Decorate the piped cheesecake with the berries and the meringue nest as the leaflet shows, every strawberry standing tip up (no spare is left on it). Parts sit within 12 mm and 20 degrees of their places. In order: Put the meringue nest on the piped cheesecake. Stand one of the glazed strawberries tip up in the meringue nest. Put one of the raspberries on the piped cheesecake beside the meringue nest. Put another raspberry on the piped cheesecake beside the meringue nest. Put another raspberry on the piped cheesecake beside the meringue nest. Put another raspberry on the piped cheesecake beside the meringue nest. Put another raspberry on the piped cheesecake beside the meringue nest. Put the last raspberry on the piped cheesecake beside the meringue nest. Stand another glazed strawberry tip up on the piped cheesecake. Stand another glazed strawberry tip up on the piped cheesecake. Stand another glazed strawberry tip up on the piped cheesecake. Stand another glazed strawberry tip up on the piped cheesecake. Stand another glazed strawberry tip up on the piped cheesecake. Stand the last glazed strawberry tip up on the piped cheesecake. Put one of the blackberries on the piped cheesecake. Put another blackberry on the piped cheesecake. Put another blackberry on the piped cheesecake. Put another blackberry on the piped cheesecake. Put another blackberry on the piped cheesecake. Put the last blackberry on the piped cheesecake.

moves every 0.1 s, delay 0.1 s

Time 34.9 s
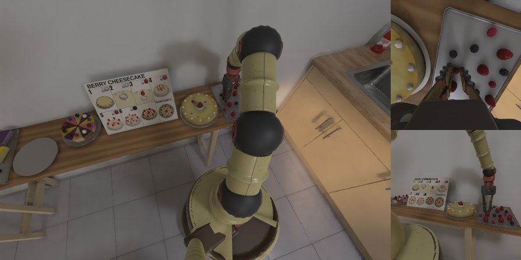C560 R547706435500600499582501558020e540567356

R500496499501500500496
R500485498
R500472498
R500459498500497500500
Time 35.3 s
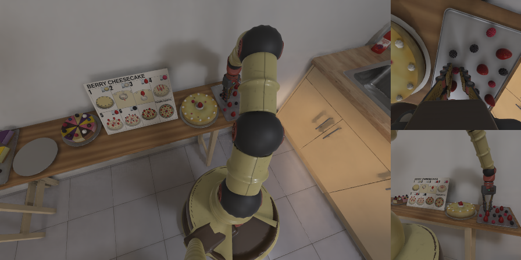C560 R548705434500600500582500558020e540566355

R500455497499495500500
R500461498499491500500
R500472499499489500500
R499486499499492500500
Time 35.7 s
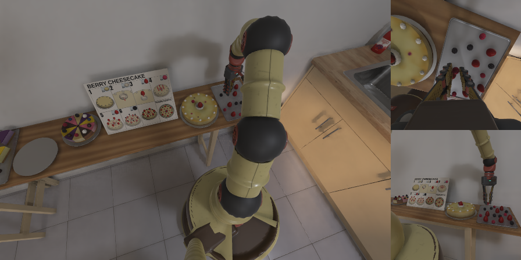C560 R548688435500600500577500564020e540558349

R499494499
hold
hold
hold
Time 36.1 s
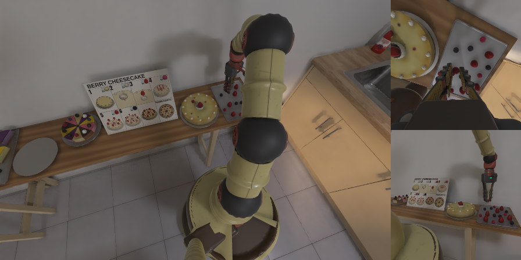C560 R548685434500600499572501569020e539557348

hold
hold
hold
R499498498
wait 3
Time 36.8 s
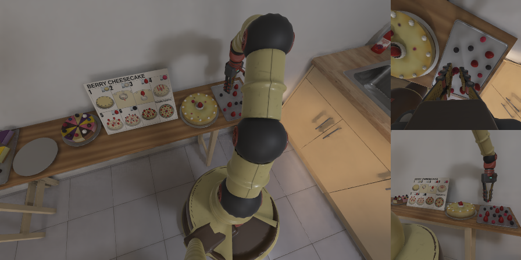C560 R547685434500600499573501569020e539556347

R490491490501496500500
R478484481501491500500
R466480471500487500500
R460484465499486500500
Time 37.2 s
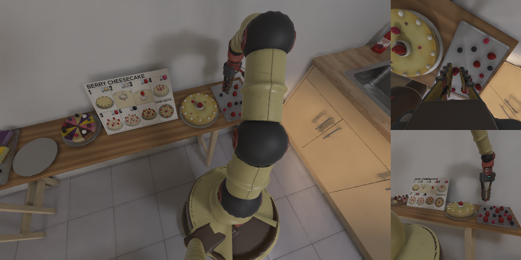C560 R543682430500600500568500573020e537553343

R457488463499486500500
R457491462499485500500
R457498463499485501500
R459506466499486501500
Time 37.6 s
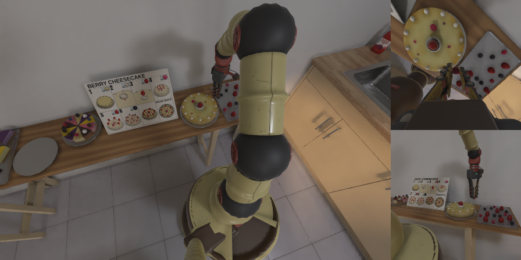C560 R527677417501600500552500585020e530545332

R468520474499489501500
R479532483499493501500
R490536492500497501500
R497531497
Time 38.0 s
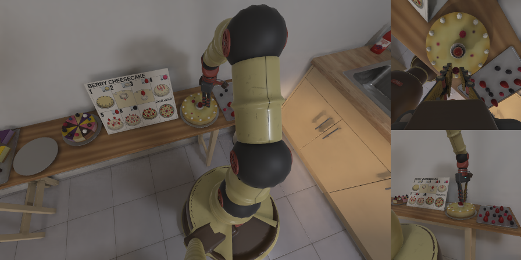C560 R514685406501600499538501593020e525545330

R500521498
R500512497501500500515
R500505497500500500507
hold
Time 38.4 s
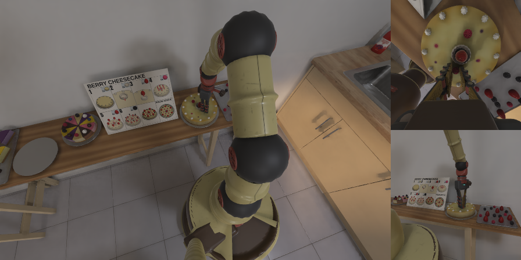C560 R512695405500600499537501593020e523549334

hold
hold
hold
hold
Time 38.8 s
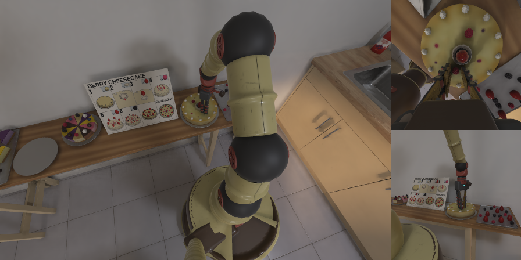C560 R512696405500600499537501593027e523549335

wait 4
R500499500
hold
hold
hold
R501490498
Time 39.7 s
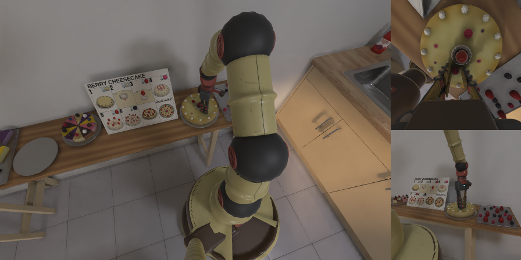C560 R512696405500600499537501593027e523550335

R501480498501500500504
R499468498
R499464498500502500500
R506464501499508500500
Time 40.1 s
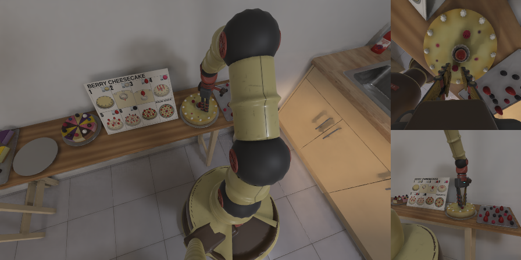C560 R512689405500600500537500593027e524546330

R515471504499514500500
R526487507500518500500
R533503508500520500500
R536514509499520500500
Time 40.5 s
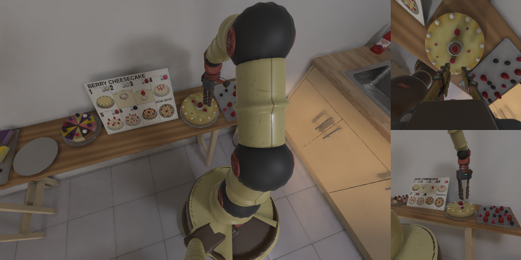C560 R516678406500600500549500587031e527542326

R535517510500520500500
R533519509501520499500
R532521506500520499500
R529521505500520499500
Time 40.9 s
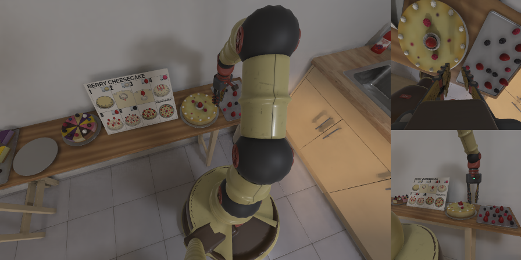C560 R532686411499600499575501566031e533546332

R525520505501520499500
R516516503501518499500
R509510501501515500500
R503503500501509500500
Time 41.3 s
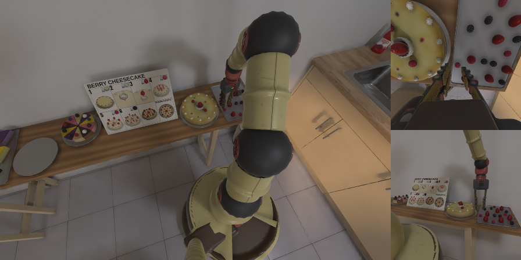C560 R542694413499600499590501543031e537552339

hold
hold
hold
R500508499
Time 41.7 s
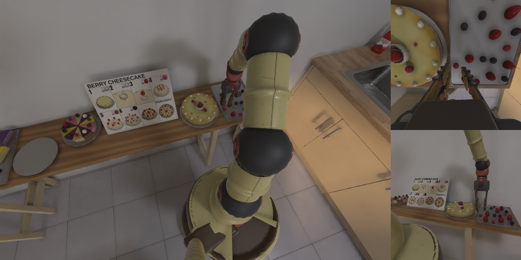C560 R543696414499600500594501535031e538552339

R501517499
R501522498
R501519498500500500491
R501513498
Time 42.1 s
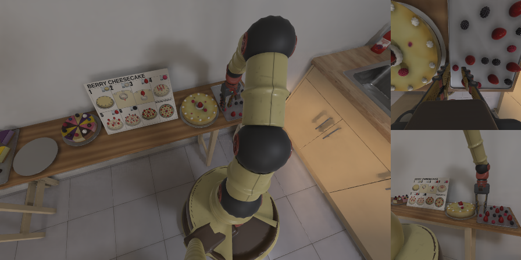C560 R544702414499600500594501535031e538555343

R500508498
hold
hold
R500498499
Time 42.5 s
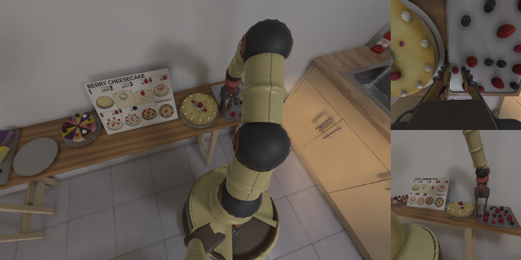C560 R544707414499600500594501535026e538558345

R500498499500500500495
hold
R500498499
hold
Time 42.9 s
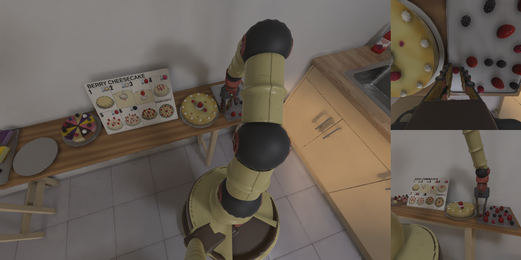C560 R544707414499600500594501535020e538558345

R500496498500500500496
R500485498
R499472499
R499460499500503500500
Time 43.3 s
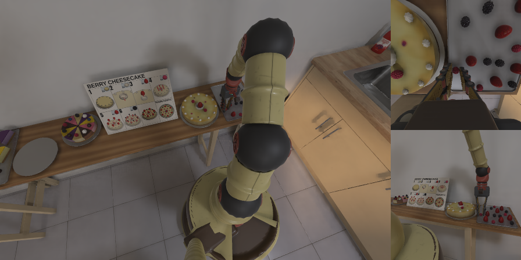C560 R544703414499600500594501535019e538557343

R499456498500506500500
R500461498500509500500
R500472498499510500500
R500486499499508500500
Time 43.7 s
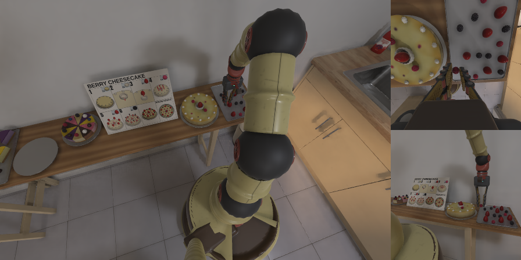C560 R544688414499600501596501528019e538549336

hold
hold
hold
hold
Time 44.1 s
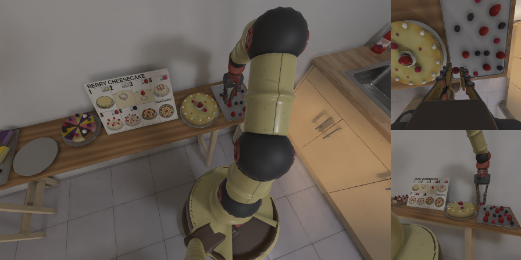C560 R544685414499600500598501521019e537548334

hold
R499498498
R499498498
hold
R500498498
hold
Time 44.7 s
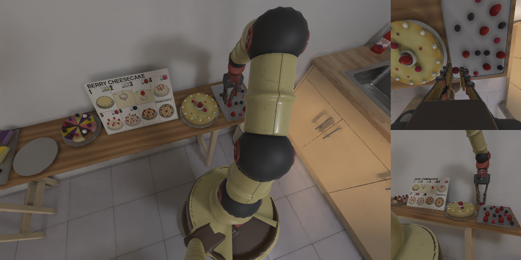C560 R544685414499600500598501521019e537547334

hold
R487490494
R473482490500501500500
R458478485500502499500
R450481482500502500500
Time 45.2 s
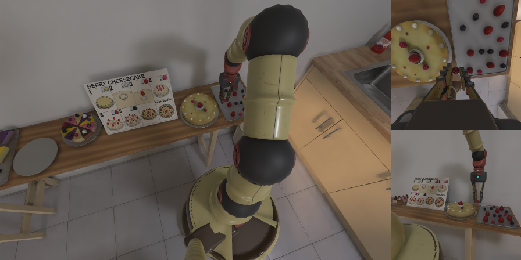C560 R538682411499600500598501521019e535545330

R445486481500502501500
R444492482499503501500
R445499484499503501500
R447506486
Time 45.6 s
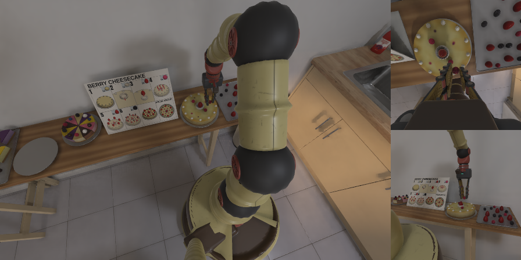C560 R515676404500600500599500517019e527541324

R461521489500501501500
R478534493500501501500
R493537497
R500531499
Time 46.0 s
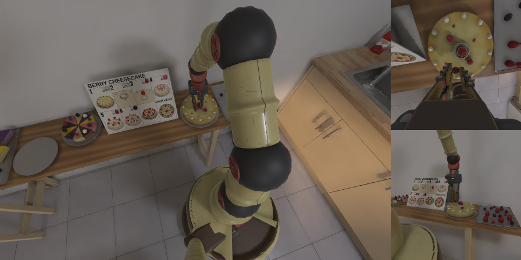C560 R501686401500600500599500515019e520544326

R503521500
R502513499500500500515
R501505499500500500507
hold
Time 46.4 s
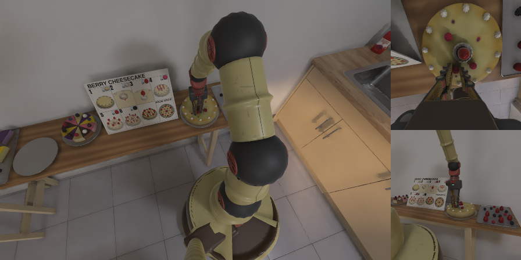C560 R501695400500600499599500515019e518548331

hold
hold
hold
hold
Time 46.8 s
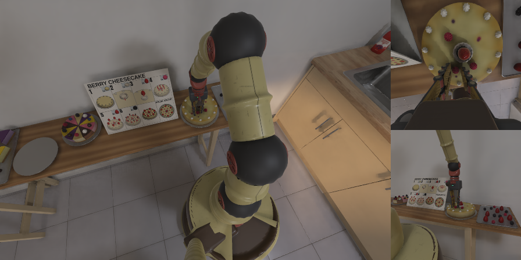C560 R501695400500600499599500515027e518548332

hold
hold
hold
R501499500
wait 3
R501483499
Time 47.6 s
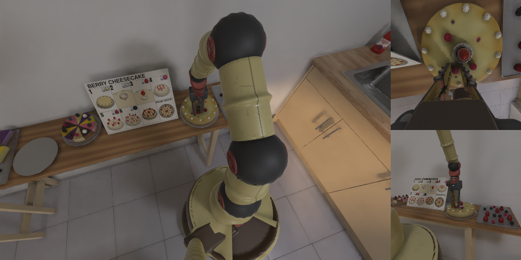C560 R501695401500600499599500515027e518549332

R502466500501500500504
R504451501501501500500
R509450502500502500500
R524463511499502500500
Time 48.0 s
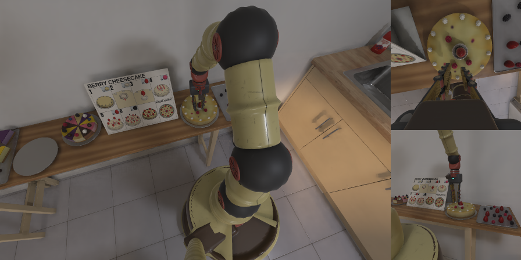C560 R502681401500600500599500514027e520543326

R540482520499503500500
R549500525499504500500
R551508525500504500500
R552512523500503500500
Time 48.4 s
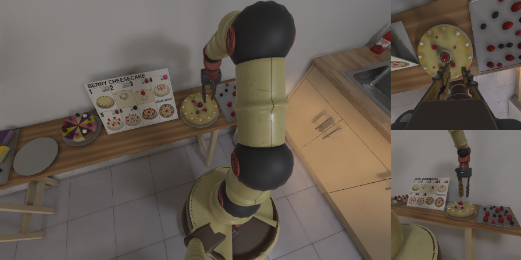C560 R518676410499600500600501510031e526542326

R552512522500503499500
R550516524500504499500
R548519526501504499500
R547519525501504499500
